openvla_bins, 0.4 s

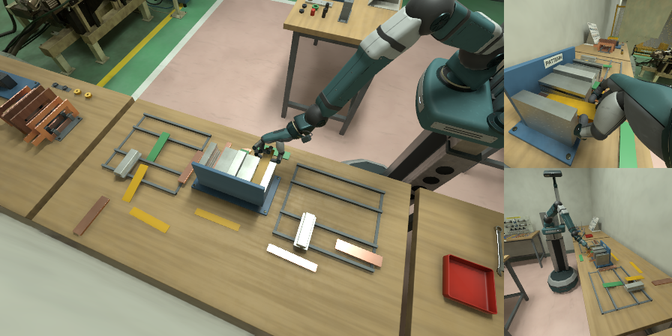R 48 -25 881, -26 87 42, -93 -34 12, 18, tips 17 23 107, 17 69 108, 6 44 67. Base. Camera 842, -1 -50 -87

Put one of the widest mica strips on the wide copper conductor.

128 133 136 130 141 121 37 128 128 128 128 128 128 128 128 128 128 128 128
